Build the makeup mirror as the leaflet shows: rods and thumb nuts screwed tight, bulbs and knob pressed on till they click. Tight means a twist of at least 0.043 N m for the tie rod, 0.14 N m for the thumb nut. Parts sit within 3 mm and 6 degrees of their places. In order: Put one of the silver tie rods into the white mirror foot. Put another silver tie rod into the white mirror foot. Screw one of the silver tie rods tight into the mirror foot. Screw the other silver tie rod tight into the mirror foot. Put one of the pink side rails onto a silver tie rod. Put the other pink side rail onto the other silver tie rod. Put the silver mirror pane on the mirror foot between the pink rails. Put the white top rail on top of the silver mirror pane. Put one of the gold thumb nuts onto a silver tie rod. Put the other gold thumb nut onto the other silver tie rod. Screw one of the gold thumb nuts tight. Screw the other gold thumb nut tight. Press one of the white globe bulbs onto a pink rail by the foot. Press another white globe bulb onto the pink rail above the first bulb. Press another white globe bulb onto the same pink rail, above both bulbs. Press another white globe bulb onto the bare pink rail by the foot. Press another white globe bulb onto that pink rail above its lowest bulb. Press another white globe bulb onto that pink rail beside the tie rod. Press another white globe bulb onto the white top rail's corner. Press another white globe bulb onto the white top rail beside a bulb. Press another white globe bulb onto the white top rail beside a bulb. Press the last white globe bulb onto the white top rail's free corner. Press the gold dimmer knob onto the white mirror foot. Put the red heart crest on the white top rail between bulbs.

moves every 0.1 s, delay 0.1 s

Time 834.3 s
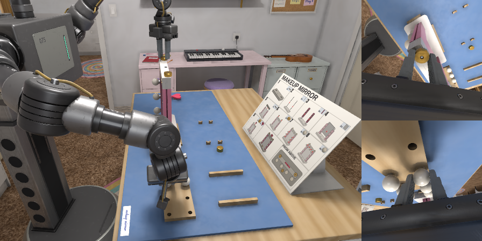C529 R489637397494582557401500489029e438555361 L483566504500600499582500443025e444481551

R501468506502500495500e473476469
R498465512504499490500
R493473523507498481500
R489483533509497474500
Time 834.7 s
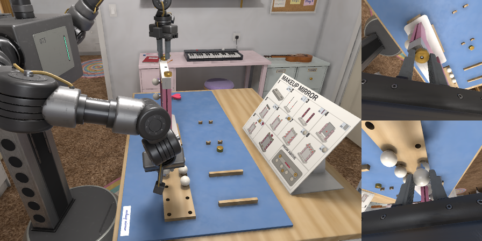C529 R488625401501580559401511488029e432549354 L483566504500600499582500443025e444481551

R487489538510497470500
R487490539510497469500
R487491539510498468500
R487490538509499468500
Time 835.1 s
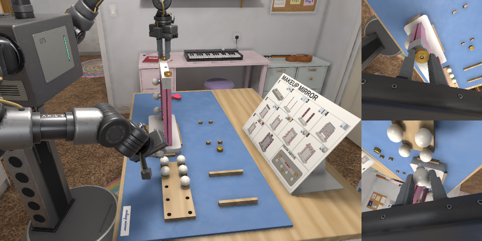C529 R482620417529566570415551487029e414556340 L483566504500600499582500443025e444481551

R486490537507501468500e466519487
R486490537505502468500
R485491536504503468500
R485492536503505467500
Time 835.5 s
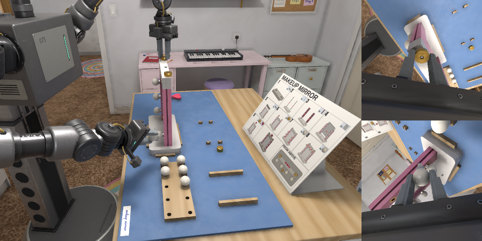C529 R475615432554540574446584494029e403565336 L483566504500600499582500443025e444481551

R485492534502506468500
R487492531502506470500
R494494527501505475500
R503496522501505480500e502538520
